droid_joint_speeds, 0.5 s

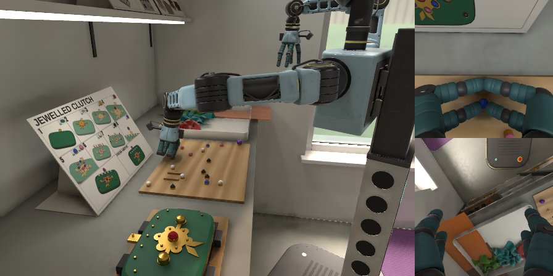R joints -1 140 24 115 -36 84 123, 365 -248 327, 0 0 -100, 0 100 0, 112, tips 19 -66 131, 19 66 131, -19 66 131, -19 -66 131. L joints 86 51 -103 80 -97 70 -29, 561 325 12, 12 7 -99, 48 -88 0, 0, tips 19 6 109, 19 -7 109, -19 -11 109, -19 10 109. Torso joints 629. Base. Camera -167 1001 476, 58 -73 -36, -78 -62 0

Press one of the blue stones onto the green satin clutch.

[0.00, 0.00, 0.00, 0.00, 0.00, 0.00, 0.00, 0.00, 0.000, 0.000, 0.000, 0.000, 0.000, 0.000, 0.000, 0.000, 0.000, 0.000, 0.000, 0.000, 0.03, 0.02, 0.01, 0.02, 0.01, 0.04, -0.01, 1.00, 0.000, 0.000, 0.000, 0.000, 0.000, 0.000, 0.000, 0.000, 0.000, 0.000, 0.000, 0.000, 0.000, 0.000, 0.000, 0.000]
